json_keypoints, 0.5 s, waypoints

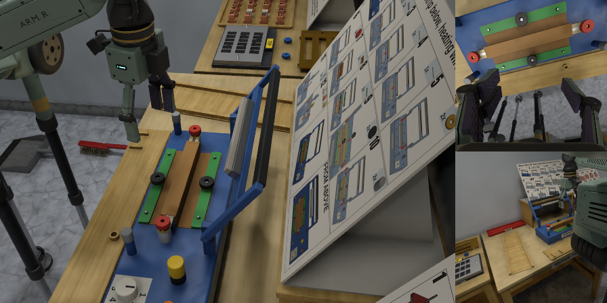R 555 -223 214, 0 0 -100, -27 -96 0, 84. Base. Camera 793 -822 660, -13 76 -64, 99 14 -4
{"arm": {"points": [555.2, -223.5, 333.9, 568.9, -173.1, 213.9, 541.1, -273.5, 213.8]}, "base": [0.0, 0.0, 0.000]}

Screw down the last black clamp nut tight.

{"arm": {"points": [537.1, -224.6, 347.5, 540.6, -172.6, 227.5, 534.1, -276.6, 227.6]}, "base": [0.0, -0.1, 0.000]}
